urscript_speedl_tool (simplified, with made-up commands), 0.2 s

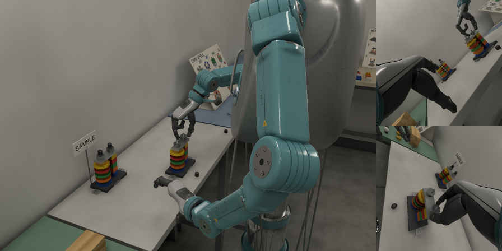R -20 579 1111, 0 100 0, -92 0 -38, 17, tips 14 24 124, 16 68 126, 7 45 69. L -57 628 782, -41 77 49, 49 64 -59, 96, tips 15 12 123, 21 -106 124, 4 -106 125. Base. Camera 710, 0 44 90, 100 0 0

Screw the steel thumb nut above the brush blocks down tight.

right: speedl(in_tool([0.000, 0.000, 0.000, 0.00, 0.00, 0.00]), a=5)
right: rq_move(217)
right: set_thumb([-0.052, 0.022, 0.000])
right: set_index([0.053, -0.021, 0.000])
right: set_middle([0.000, 0.000, 0.000])
left: speedl(in_tool([0.000, 0.000, 0.000, 0.00, 0.00, 0.00]), a=5)
left: rq_move(0)
left: set_thumb([0.000, 0.000, 0.000])
left: set_index([0.000, 0.000, 0.000])
left: set_middle([0.000, 0.000, 0.000])
set_base([0.000, 0.000, 0.00])
